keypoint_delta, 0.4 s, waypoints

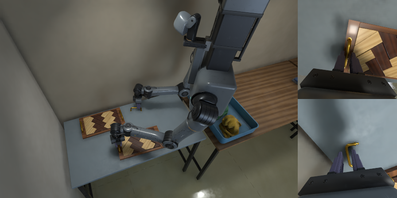R -44 1268 1035, 0 100 0, 3 0 -100, 28. L -176 1251 650, 0 100 0, 95 0 30, 20. Camera 1305, 3 75 66, 100 -4 0

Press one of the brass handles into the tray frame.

R500500500 L500503500
